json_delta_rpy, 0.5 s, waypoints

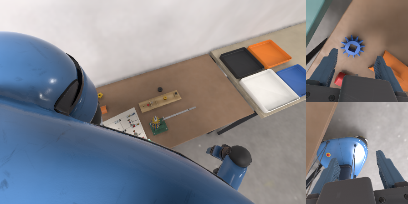R 314 -213 997, 13 1 -99, 5 -100 0, 70. L 100 688 847, 2 6 -100, 98 -19 1, 70. Base. Camera 84 32 1747, 39 23 -89, 51 -86 0

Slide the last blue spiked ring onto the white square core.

{"right": {"position": {"x": 0.2, "y": 0.1, "z": -0.1}}, "left": {"position": {"x": -7.7, "y": 2.8, "z": -54.3}, "rotation": {"roll": 0.4, "pitch": 0.3, "yaw": 0.5}}}
